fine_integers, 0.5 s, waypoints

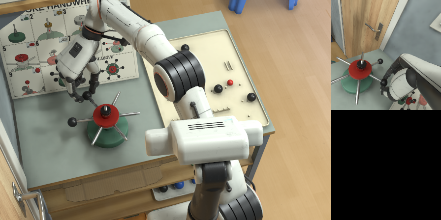R 595 261 987, -16 -7 -99, -38 93 0, 11, tips 18 43 176, 22 88 178, 9 64 90, -15 61 80, -31 60 73. Base. Camera -352 344 2333, 51 -19 -84, -30 -95 3
59487,26133,98725,5755,-29170,506,1144,1769,4343,17567,2170,8842,17785,908,6394,8971,-1473,6077,8009,-3143,5953,7263,0,0,0

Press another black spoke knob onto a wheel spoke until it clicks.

59927,26370,98739,5728,-29108,498,0,2374,4747,17565,2169,8390,17698,866,6398,8987,-1502,6099,7963,-3091,5972,7274,-16,-13,-5
